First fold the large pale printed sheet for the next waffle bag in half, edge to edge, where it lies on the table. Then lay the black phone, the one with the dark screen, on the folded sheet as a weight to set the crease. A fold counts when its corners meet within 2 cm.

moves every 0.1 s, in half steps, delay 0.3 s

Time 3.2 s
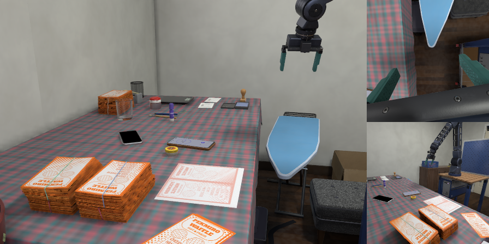C515 R603534569498595532600504494110e687389522

hold
R490504487501494502500
R473510470504486502500
R451518445508474505500
R430524426511462507500
R419530411515456510500
R412532404515452510500
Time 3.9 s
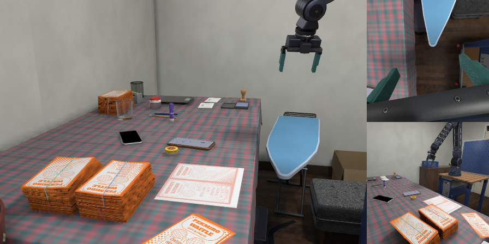C515 R601535566496594533600505498110e686389522

R411532397515452510500
R411530395513452511497
R412530392513452511500
R414530391513452511500
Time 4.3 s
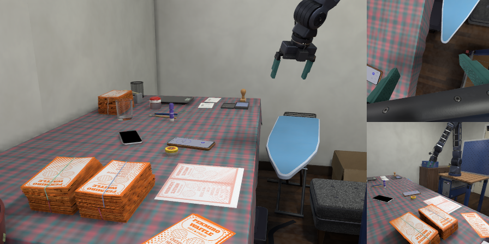C515 R589540553484591538597508522110e679390521

R411532390515450510500
R408534389515450510500
R407536388514450508500
R403536385511452507500
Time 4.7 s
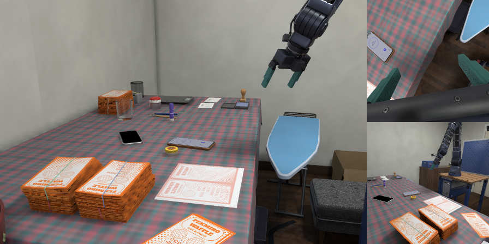C515 R575545536469587539588510547107e669393517

R405536384509454504500
R407538383507454500500
R409542387505456497500
R408544389503460493500
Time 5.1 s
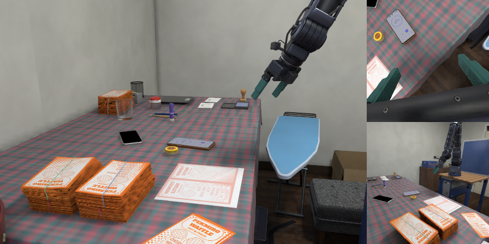C515 R560550518456582535571509570107e656397511

R410548396501464490500
R410550396499466487500
R408554397496470481500
R408556397494472478500
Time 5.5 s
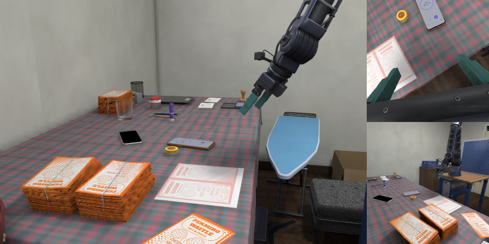C515 R545557500450582527553505584107e643404506

R408560397492476475500
R411562397490478471503
R415560401491480470500
R422554409492482472500
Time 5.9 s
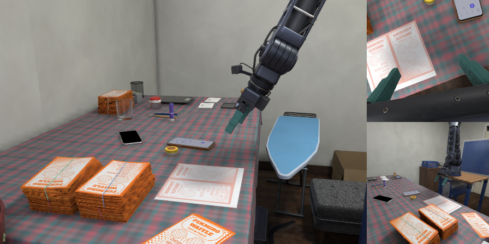C515 R531566484455588518539501592107e628414505

R435544422493484476500
R450532439494488483503
R467520461496492489503
R482510478496496493503
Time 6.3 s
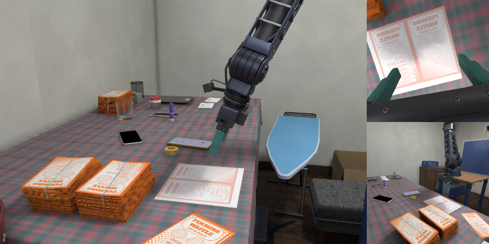C515 R517575468468594510529500596107e610429512

R493504492498498497495
hold
hold
R500500500
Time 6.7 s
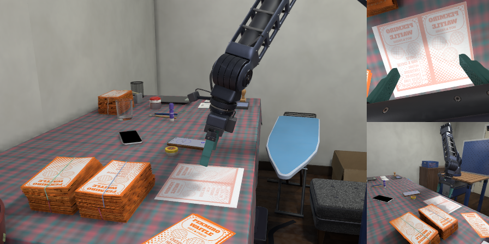C515 R512578462474596506525500597105e601439516

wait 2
R490528499
R482556497
R477576497
R477576500
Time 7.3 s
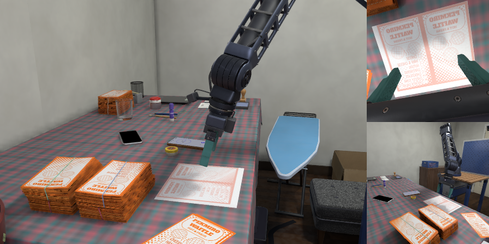C515 R512579462475597506524500597105e601440516

R482562501
R487550501
R493540500
R497536499
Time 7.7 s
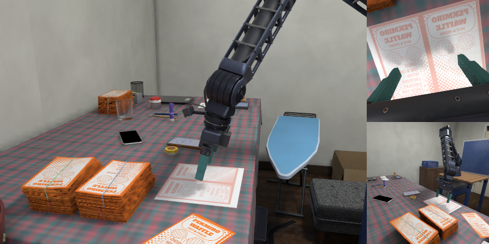C515 R508590462475597506524500597105e596447514

R500524500
hold
R501510502500500500490
R501510502500500500490
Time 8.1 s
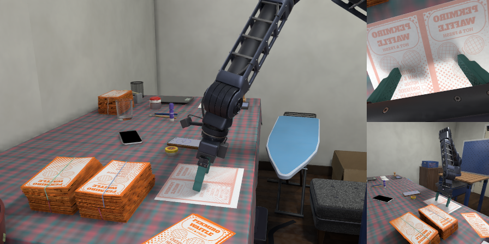C515 R507596462475597506524500597105e593452513

R501510502500500500490
R501510502500500500490
R501510502500500500490
R500510500500500500490
hold
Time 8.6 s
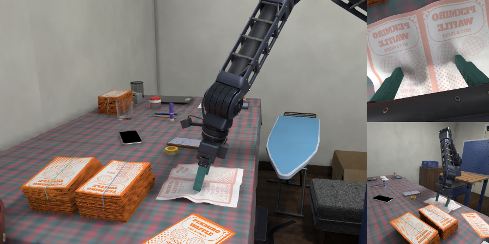C515 R507596462475597506524500597096e593452512

R500510500500500500493
hold
hold
R501510502500500500490
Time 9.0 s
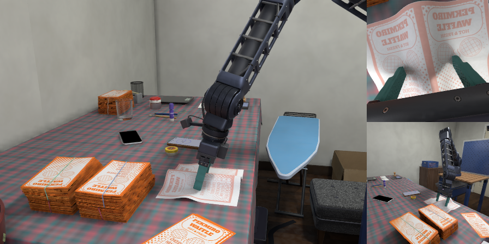C515 R507596462474596506524500597086e593452512

R501510502500500500490
R501510502500500500490
R501510502500500500490
R501510502500500500490
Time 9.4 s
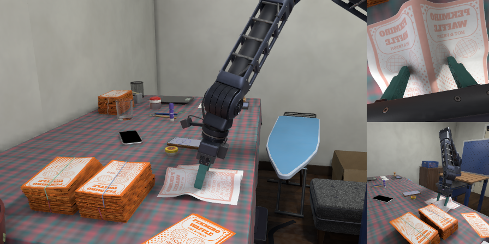C515 R507596462474596506524500597070e593452512

R502510499500500500490
R502510499500500500490
R502510499500500500493
hold
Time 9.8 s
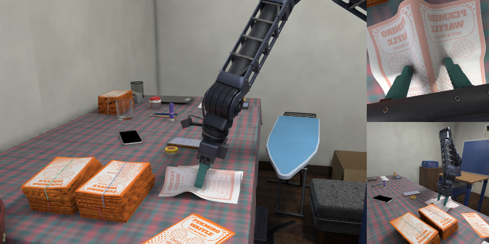C515 R507596462474596506524500597061e593452512

hold
hold
hold
hold
